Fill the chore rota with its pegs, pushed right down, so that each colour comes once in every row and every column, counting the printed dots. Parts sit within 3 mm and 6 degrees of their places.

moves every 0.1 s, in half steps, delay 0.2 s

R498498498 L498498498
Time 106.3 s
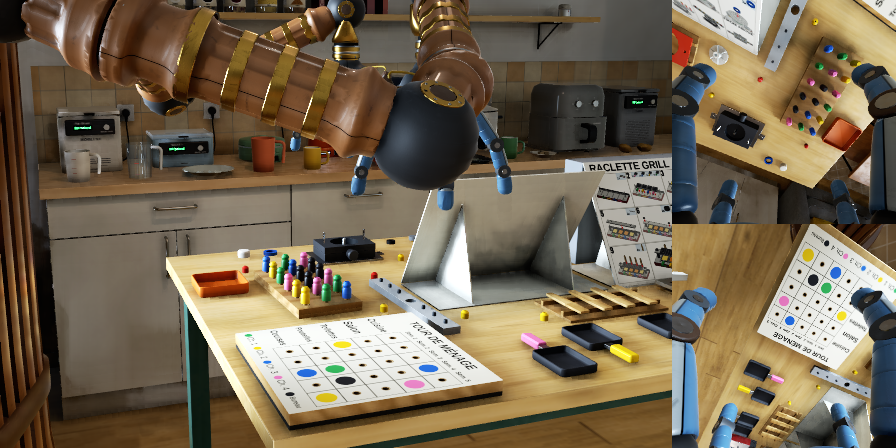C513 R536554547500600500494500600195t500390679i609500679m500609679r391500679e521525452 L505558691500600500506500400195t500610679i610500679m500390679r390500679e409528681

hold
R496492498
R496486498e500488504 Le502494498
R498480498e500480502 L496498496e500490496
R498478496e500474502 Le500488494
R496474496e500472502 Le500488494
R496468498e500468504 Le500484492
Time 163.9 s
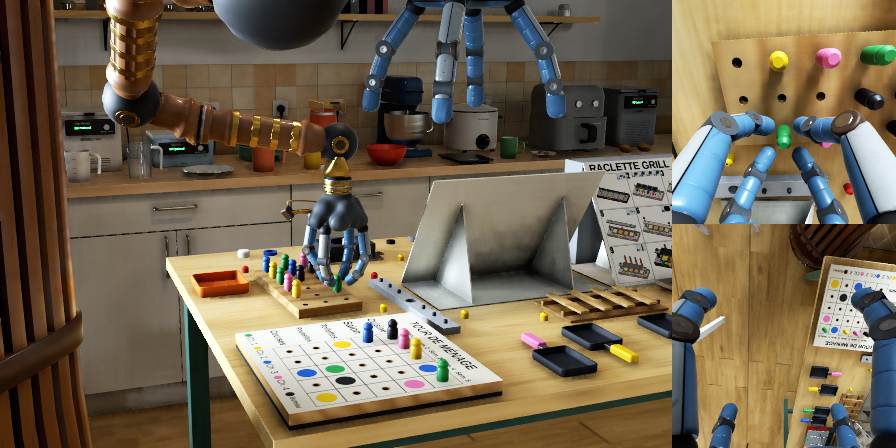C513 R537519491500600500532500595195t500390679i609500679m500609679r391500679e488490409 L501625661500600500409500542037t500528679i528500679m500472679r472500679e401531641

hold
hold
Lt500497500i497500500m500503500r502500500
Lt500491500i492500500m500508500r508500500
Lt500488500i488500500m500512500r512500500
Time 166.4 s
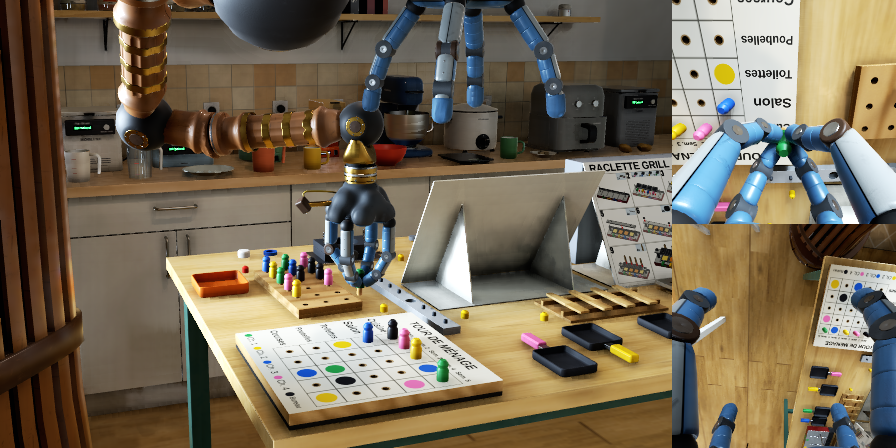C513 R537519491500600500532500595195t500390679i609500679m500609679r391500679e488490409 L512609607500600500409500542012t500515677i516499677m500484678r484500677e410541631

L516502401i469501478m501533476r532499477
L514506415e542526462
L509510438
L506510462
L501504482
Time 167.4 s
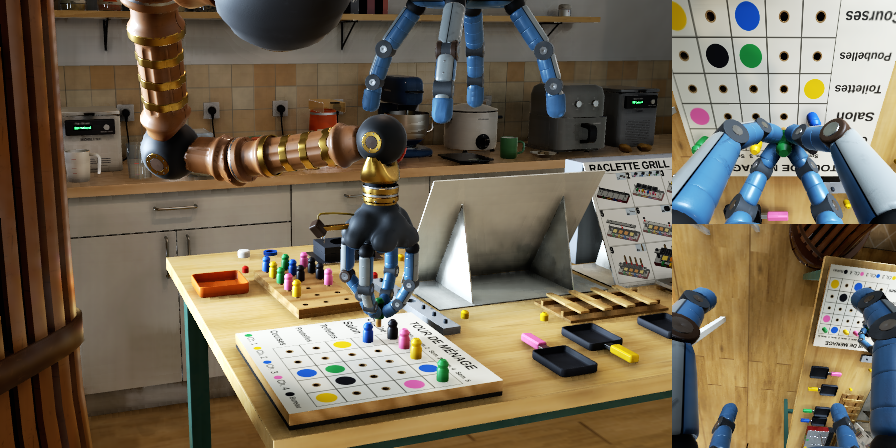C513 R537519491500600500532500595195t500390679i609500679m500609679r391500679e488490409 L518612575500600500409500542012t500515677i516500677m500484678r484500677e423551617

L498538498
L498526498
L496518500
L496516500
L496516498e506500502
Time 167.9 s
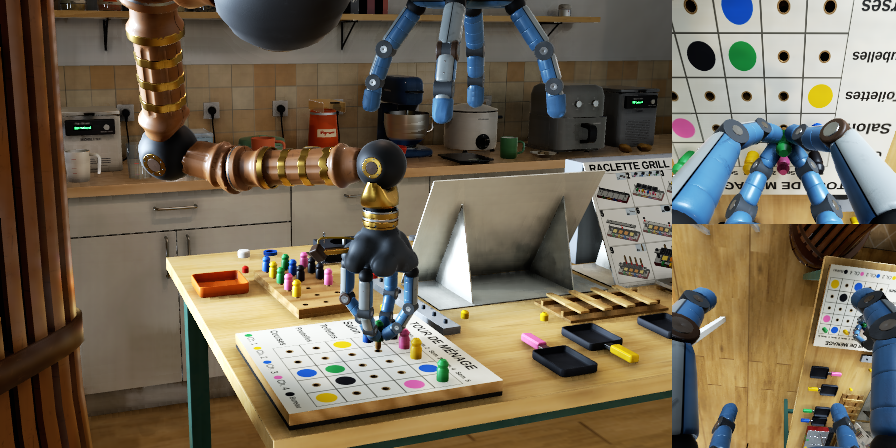C513 R537519491500600500532500595195t500390679i609500679m500609679r391500679e488490409 L518623575499600500409500542012t500515677i516500677m500484678r484500677e423552617

L498510498
hold
hold
hold
L496506500i469502478r532498477
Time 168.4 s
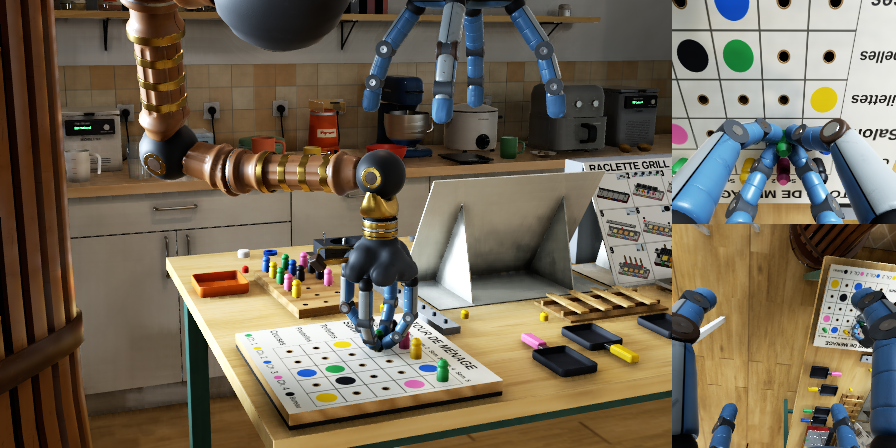C513 R537519491500600500532500595195t500390679i609500679m500609679r391500679e488490409 L518626575500600500409500542012t500515677i516499677m500484678r484500677e423552617

L496512500
L496508500
hold
hold
Lt500488493i483501490m501518489r517499490
Lt500501500i499500500m500501500r501500500
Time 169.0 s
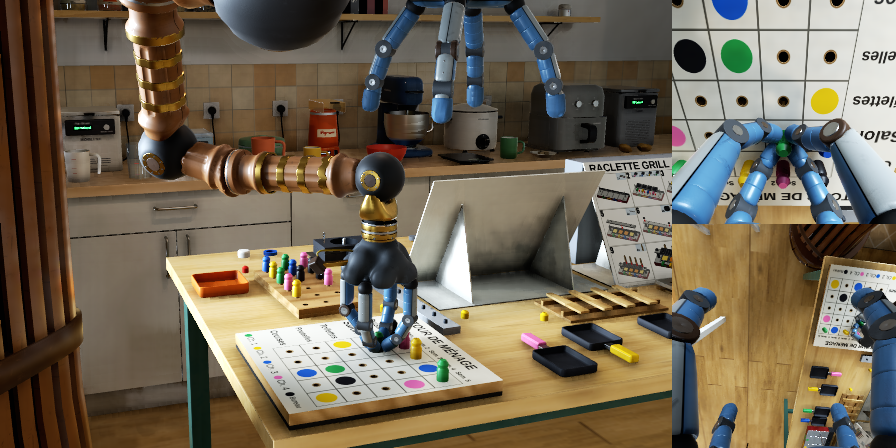C513 R537519491500600500532500595195t500390679i609500679m500609679r391500679e488490409 L518627575500600500409500542012t500515677i516500677m500484678r484500677e423552617

Li501500500m500499500r499500500
Lt500501500i501500500m500499500r499500500
Lt500502499i501500499m500499499r499500499
Lt500502499i502500499m500498499r498500499
Lt500510500i510500500m500491500r491500500
Lt500509501i511500501m500489501r490500501
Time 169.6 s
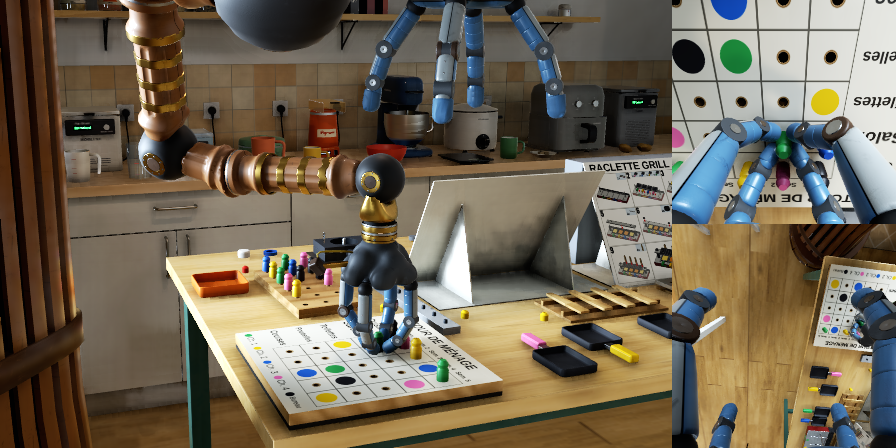C513 R537519491500600500532500595195t500390679i609500679m500609679r391500679e488490409 L518628575500600500409500542018t500518677i518500677m500481678r481500678e423552617

L498498498t500507501i508500501m500490501r493500501
Lt500503501i503500501m500493501r497500501
L498486498m500495502
L498464500i501500500m500497501
L493444512t500497499i496501498m500505498r505500498
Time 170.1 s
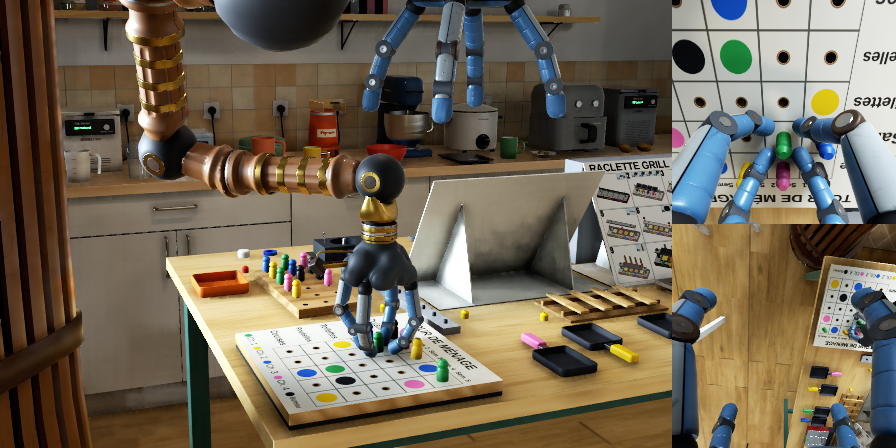C513 R537519491500600500532500595195t500390679i609500679m500609679r391500679e488490409 L518628575500600500409500542038t500528678i528499678m500470678r472500678e423552617

L485434533t500500501i500501501m500503500r500500501
L473444561i501500501e474476539
L466468585t500502501r497500501e462466548
L464486597e454462546
L462496600e450462542
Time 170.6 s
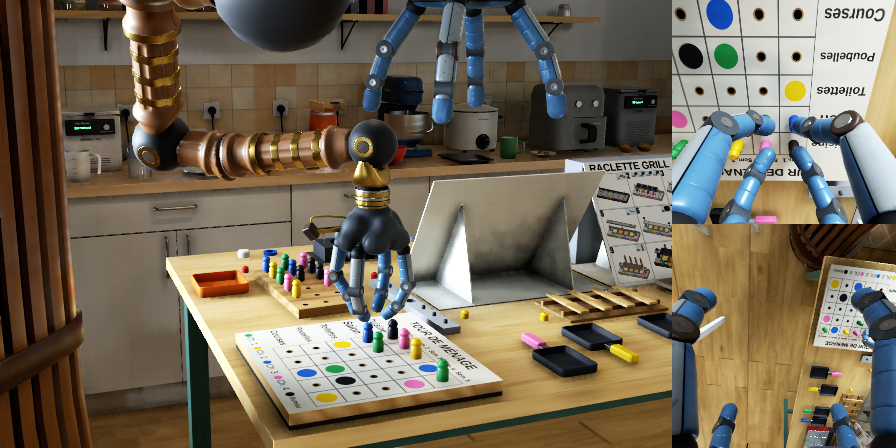C513 R537519491500600500532500595195t500390679i609500679m500609679r391500679e488490409 L514614584500600500409500542038t500528679i528500679m500471679r472500679e419548622

L462498598
L462498598
L462498598
L462498598
L460498598
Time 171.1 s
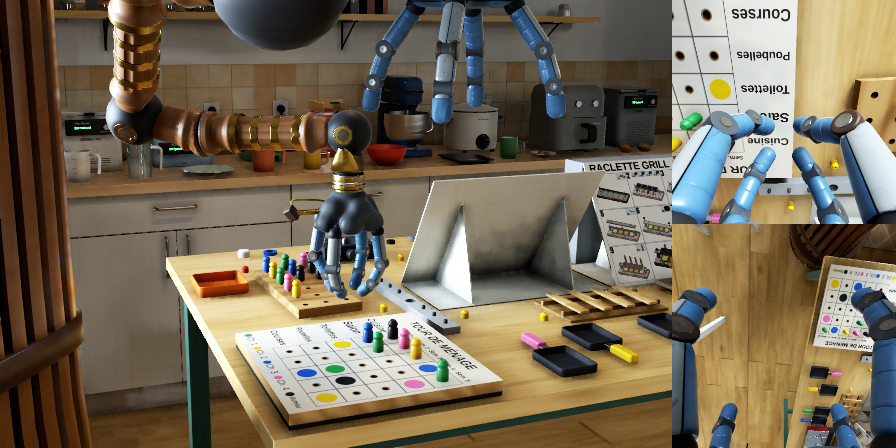C513 R537519491500600500532500595195t500390679i609500679m500609679r391500679e488490409 L505613612500600500409500542038t500529679i529500679m500471679r471500679e404538634

L462498598e465462527
L462498598
L462498598
L460498598
L462498598e476486501
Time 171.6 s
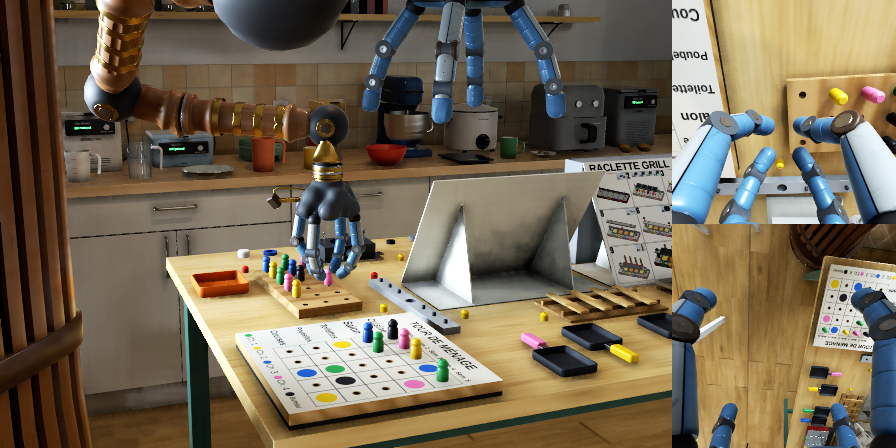C513 R537519491500600500532500595195t500390679i609500679m500609679r391500679e488490409 L495613639500600500409500542038t500529679i529500679m500471679r471500679e393527640

L462498598e481502487
L462500598e486496495
L462504592
L466510583e498490508
L475514565e504514490
